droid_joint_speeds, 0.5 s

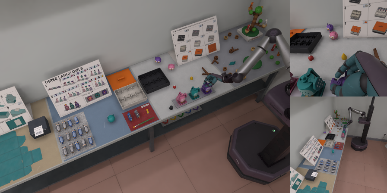R joints 5 77 59 114 21 -55 -11, 457 394 92, 8 70 -71, 99 -11 0, 6, tips 16 32 124, 16 61 125, 6 44 67, -9 41 60, -21 39 55. Torso joints 680. Base. Camera -398 1223 1526, 54 -21 -81, -43 -90 -5

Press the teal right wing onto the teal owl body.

[0.07, -0.29, 0.14, 0.11, 0.24, 0.05, -0.12, 0.91, -0.002, -0.003, 0.000, -0.001, 0.005, 0.000, 0.000, 0.000, 0.007, 0.000, -0.001, 0.006, 0.000, -0.001, 0.006, 0.001, 0.000, 0.000, 0.000]
